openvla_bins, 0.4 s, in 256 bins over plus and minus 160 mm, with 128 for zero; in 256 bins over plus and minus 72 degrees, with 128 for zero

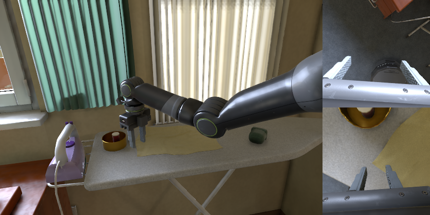R -87 127 799, 4 93 36, 65 -30 70, 41. L -348 340 405, 5 93 36, 57 -32 75, 110. Camera 1342, -5 -93 -36

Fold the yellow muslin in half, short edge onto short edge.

128 147 134 128 127 128 95 128 128 128 128 128 128 255
